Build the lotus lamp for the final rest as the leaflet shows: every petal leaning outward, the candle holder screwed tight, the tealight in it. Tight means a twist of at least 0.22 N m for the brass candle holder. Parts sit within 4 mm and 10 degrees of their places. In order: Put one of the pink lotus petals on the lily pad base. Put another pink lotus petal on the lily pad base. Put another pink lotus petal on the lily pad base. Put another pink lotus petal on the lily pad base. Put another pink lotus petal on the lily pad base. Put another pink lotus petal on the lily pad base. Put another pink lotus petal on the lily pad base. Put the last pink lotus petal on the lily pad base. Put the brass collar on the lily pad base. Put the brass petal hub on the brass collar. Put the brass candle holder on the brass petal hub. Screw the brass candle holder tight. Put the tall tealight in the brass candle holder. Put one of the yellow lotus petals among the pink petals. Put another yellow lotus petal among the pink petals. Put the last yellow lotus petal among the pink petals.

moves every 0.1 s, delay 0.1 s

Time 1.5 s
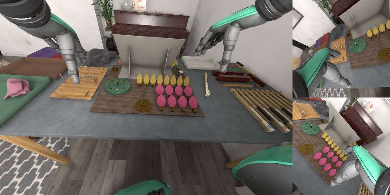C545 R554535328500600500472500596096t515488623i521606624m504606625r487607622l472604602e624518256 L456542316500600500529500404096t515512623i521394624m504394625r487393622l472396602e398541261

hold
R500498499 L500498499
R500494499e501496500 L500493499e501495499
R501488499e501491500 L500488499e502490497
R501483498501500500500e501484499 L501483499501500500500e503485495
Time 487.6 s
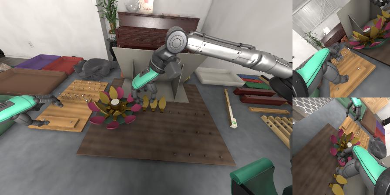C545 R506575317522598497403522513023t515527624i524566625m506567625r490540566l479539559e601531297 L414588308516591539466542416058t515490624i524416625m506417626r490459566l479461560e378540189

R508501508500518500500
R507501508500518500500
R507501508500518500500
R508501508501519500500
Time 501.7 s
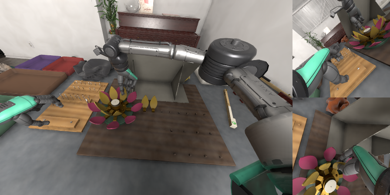C545 R478589344486591461546540579000t514540624i524551625m505553625r490543556l478542551e554531313 L415588308516591539466542416058t515490624i524416625m506417626r490459566l479461560e378540189

hold
hold
Rt505518493i496489495m500491495
Rt500499500i500499500m500499500
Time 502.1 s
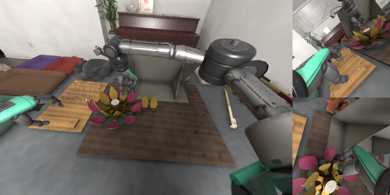C545 R478589344486591461546541579000t514540624i524551625m505553625r490543556l478542551e554531313 L414588308516591539466542416058t515490624i524416625m506417626r490459566l479461560e378540189

Ri500501500m500501500
Rt501499500i501501500m500501500
R500500499t501499500i500503500m500502500
Rt501498500m500503500
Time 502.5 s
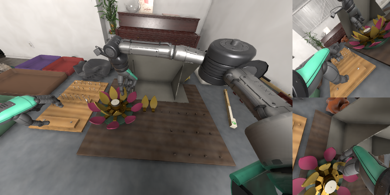C545 R478590344486591461546541579002t513537624i524553626m505555626r490543556l478542551e554531313 L415588308516591539466542416058t515490624i524416625m506417626r490459566l479461560e378540189

R500499500t501492500i500510499m500509499r500498503l500498503
Rt501491500i500511499m500509499r500497504l500499503
Rt501494500i500509500r500498506l501498506
Rm501503500r500500504l500499503
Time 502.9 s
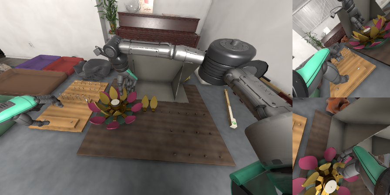C545 R478589344486591461546541579020t515529624i524564625m505564625r490540560l478540554e554531313 L415588308516591539466542416058t515490624i524416625m506417626r490459566l479461560e378540189

Rr500500503l500500503
Rr500500502l500500502
Rr500500502
Rr500500502
Rr500500502l501500501
hold
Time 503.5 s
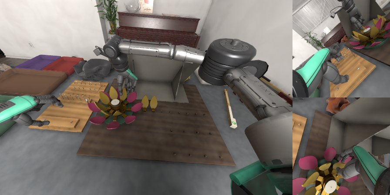C545 R478589344486591461546541579022t515528624i524565626m506566625r490540565l478540558e554531313 L415588308516591539466542416058t515490624i524416625m506417626r490459566l479461560e378540189

hold
R501496500503498501500l500499501
R502492501506497501500
R503487502509496500500
R503483503511495499500
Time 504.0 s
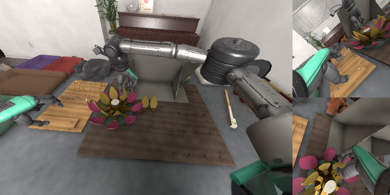C545 R478587345486593467544536583022t515528624i524565626m506566625r490540566l479539560e556529313 L415588308516591539466542416058t515490624i524416625m506417626r490459566l479461560e378540189

R503479502511496498500e504484498
R502478502509499497500e500483497
R502483502
R501488501502500499500
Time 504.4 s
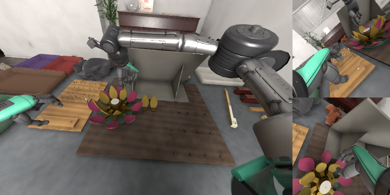C545 R480578346490598480541522588022t515528624i524565626m506566625r490540566l479539560e557522311 L415588308516591539466542416058t515490624i524416625m506417626r490459566l479461560e378540189

hold
hold
hold
hold
R509497497500497501500t500499501i500501500m500501501
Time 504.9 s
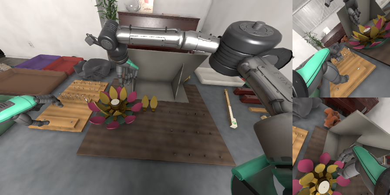C545 R480577347491598481541521589022t515528624i524565626m506566625r490540566l479539560e557522311 L415588308516591539466542416058t515490624i524416625m506417626r490459566l479461560e378540189

R519496494501494503500
R531496493501490505500t500499500m500501500
R539498492501487506500
R543500491502486507500e560506483
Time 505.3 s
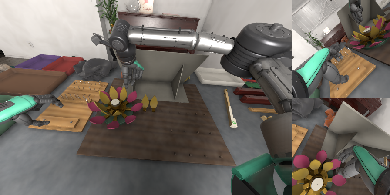C545 R490576344488597481530522593024t515527625i524566626m506567625r490540566l479539560e575523309 L415588308516591539466542416058t515490624i524416625m506417626r490459566l479461560e378540189

R543503491501487506500
R543506492501489505500
R542511494500491504500
R536514500500494503500
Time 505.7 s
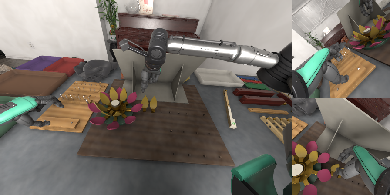C545 R508579341483597481510521597024t515527624i524566626m506567625r490540566l479539560e598529299 L414589309516591539466542416058t515490624i524416625m506417626r490459566l479461560e378541190

R528516504500496502500
R516516506
R506512507
R501507504
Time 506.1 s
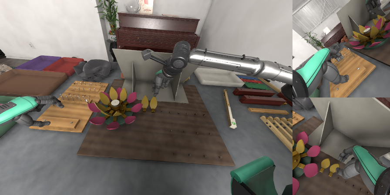C545 R518585342481596480505521598024t515527624i524566626m506567625r490540566l479539560e605533294 L414589309516591539466542416058t515490624i524416625m506417626r490459566l479461560e378540190

hold
hold
hold
R499504500499500500500
R499510499498500500500
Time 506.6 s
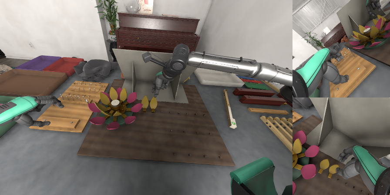C545 R518587343482596480505521598024t515527624i524566626m506567625r490540566l479539560e605534294 L414589309516591539466542416058t515490624i524416625m506417626r490459566l479461560e378540190

R498515497495500500500
R498518495492500500500
R499519495490500501500
R501519495490500501500e496502504
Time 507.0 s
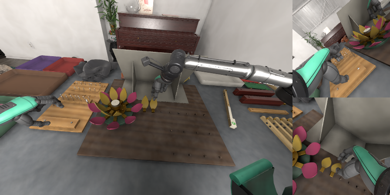C545 R517592342482595473505528596024t515527624i524566626m506567625r490540566l479539560e603535295 L414589309516591539466542416058t515490624i524416625m506417626r490459566l479461560e378540190

R501514496492500500500
R500508498495500500500
R499502499
R500501499499500500500
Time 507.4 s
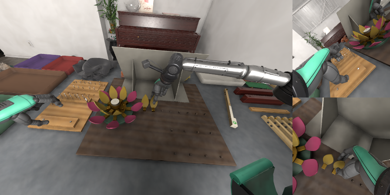C545 R518597339481590462505540592024t515527624i524566626m506567625r490540566l479539560e602534296 L415587308516591539466542416058t515490624i524416625m506417626r490459566l479461560e378540189

hold
hold
Rt500503500i500496500m500497500
Rt500505500i500494500m500495500
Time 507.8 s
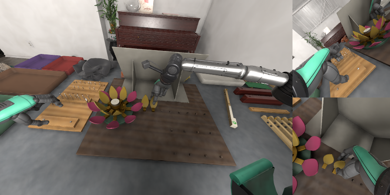C545 R517598339481590461505540591024t515527624i524566626m506567625r490540566l479539560e602535296 L415587308516591539466542416058t515490624i524416625m506417626r490459566l479461560e378540189

Ri499494500m500495500
Rt500504500i499494500m500495500
Rt500504500i500494500m500495500
Rt500504500i500494500m500495500
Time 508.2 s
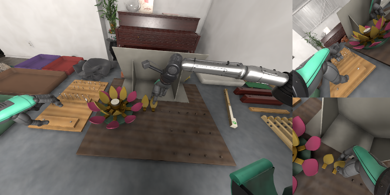C545 R517598339481590461504540591012t515532624i523558626m506560625r490540566l479539560e602535296 L415587308516591539466542416058t515490624i524416625m506417626r490459566l479461560e378540189

Rt500504500i500493499m500495500
Rt500504500m500495500
Rt500504500m500495500
Rt501506498i499497499m500498499
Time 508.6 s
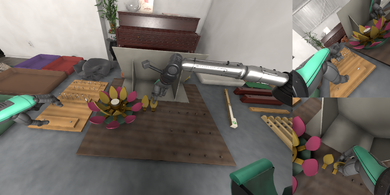C545 R517598339481590461505540591002t515536625i524552626m506554625r490540566l479539560e602535296 L415587308516591539466542416058t515490624i524416625m506417626r490459566l479461560e378540189

Rt502519492i497490496m499493495r500500498l500501498
Rt504530485i496484493m498487492r500500497l501500497
Rt504532483i495482491m498485491r500500497l501500497
Rt504532483m500484491r500500497l501500497
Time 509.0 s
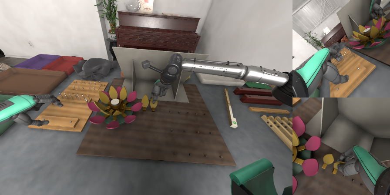C545 R517598339481590461505540591000t515539624i527551625m503553624r490540564l479539557e602535296 L415587308516591539466542416058t515490624i524416625m506417626r490459566l479461560e378540189

Rr500500497
Ri493482491m498485491r500500497l500500498
Ri493482491r500500497l500500498
R500499500
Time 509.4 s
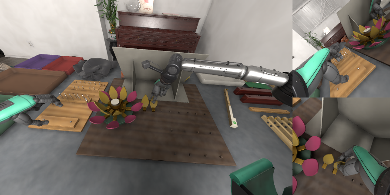C545 R517598339481590461505540591000t515540623i524552625m505553624r490540560l479539554e602535296 L415587308516591539466542416058t515490624i524416625m506417626r490459566l479461560e378540189

R500498500r500501497l500501498
R500496500
R501495500
R501495500i494481490m501485491r499501499l500501499
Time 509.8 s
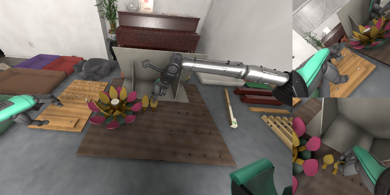C545 R517596339481590461505540591000t514540623i524552625m504553624r490541557l479540552e602534296 L415587308516591539466542416058t515490624i524416625m506417626r490459566l479461560e378540189

R501495500
R501494499
R501493499r500501499l500501499
R500493499
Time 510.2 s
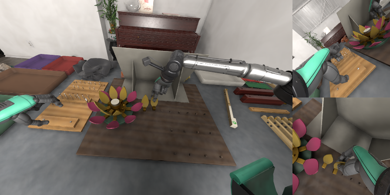C545 R518594339481590461505540591000t514539623i525551625m506553625r490542556l478541551e603534295 L415587308516591539466542416058t515490624i524416625m506417626r490459566l479461560e378540189

R500494500
R500495500
hold
hold
